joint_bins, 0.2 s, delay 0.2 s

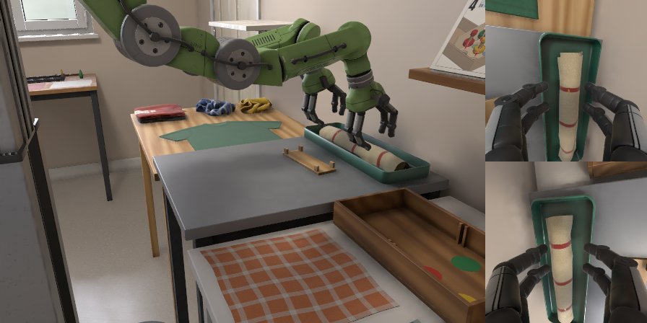R joints -9 37 21 43 148 96 -21, 734 -107 91, 35 1 -94, -94 -2 -35, 54, tips 18 -35 146, 18 35 146, -18 35 147, -18 -35 146. L joints -8 40 9 56 145 101 -22, 729 122 93, 35 1 -94, 94 3 35, 54, tips 19 35 147, 18 -35 146, -18 -35 146, -18 35 146. Torso joints 757. Base. Camera 106 -950 414, 29 89 -36, 95 -32 -2

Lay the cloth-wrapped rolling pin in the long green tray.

128 126 134 128 123 140 122 111 128 128 128 128 128 128 128 128 128 128 128 128 127 126 133 129 120 141 121 110 128 128 128 128 128 128 128 128 128 128 128 128 128 128 128 128
